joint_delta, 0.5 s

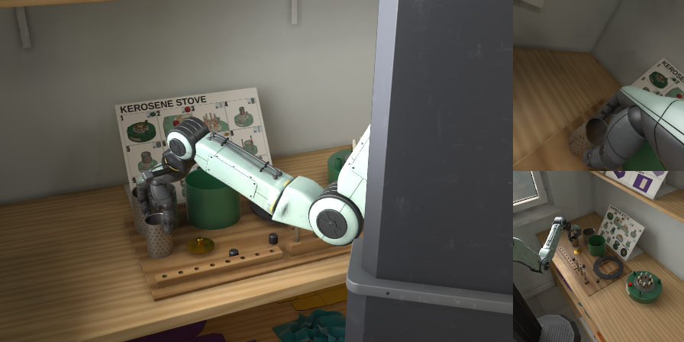R joints -75 19 92 -12 -77 18, 260 597 94, 0 0 -100, 56 83 0, 39, tips 19 16 149, 19 96 150, 8 52 89, -14 48 79. Torso joints 730. Base. Camera -787 89 721, 88 23 -41, 24 -97 -2

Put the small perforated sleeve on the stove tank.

R500500501500499499480t501515498i502484499m500500496r500500496 B500500500
